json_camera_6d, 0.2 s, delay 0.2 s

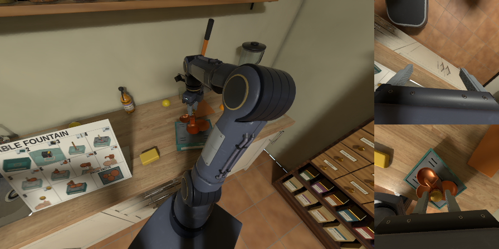R 27 -71 646, 0 67 74, 55 -62 56, 38. L -574 399 214, 0 67 74, -59 60 -54, 110. Base. Head -54 48. Camera 639, 0 -67 -74
{"right": {"position": [0.027, -0.071, 0.646], "rotation": [-0.836, -0.409, 0.366, 0.549, -0.621, 0.560], "gripper": 0.038}, "left": {"position": [-0.574, 0.399, 0.214], "rotation": [0.809, 0.436, -0.395, -0.588, 0.601, -0.541], "gripper": 0.110}, "base": [0.000, 0.000, 0.000], "head": [-0.942, 0.837]}

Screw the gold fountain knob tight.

{"right": {"position": [0.028, -0.071, 0.647], "rotation": [-0.971, 0.177, -0.159, -0.238, -0.722, 0.650], "gripper": 0.038}, "left": {"position": [-0.574, 0.399, 0.214], "rotation": [0.809, 0.437, -0.394, -0.588, 0.601, -0.541], "gripper": 0.110}, "base": [0.000, 0.000, 0.001], "head": [-0.942, 0.837]}
